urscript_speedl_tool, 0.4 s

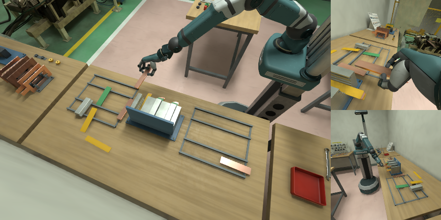R -119 687 630, -30 85 -43, -88 -7 47, 11, tips 17 29 107, 18 64 109, 6 45 63. Base. Camera 842, -1 87 50, 100 1 0

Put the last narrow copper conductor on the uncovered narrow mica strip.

speedl(in_tool([0.029, -0.020, 0.023, 0.02, 0.00, -0.07]), a=5)
rq_move(255)
set_thumb([0.000, 0.000, 0.000])
set_index([0.000, 0.000, 0.000])
set_middle([0.000, 0.000, 0.000])
set_base([0.001, 0.000, -0.002])
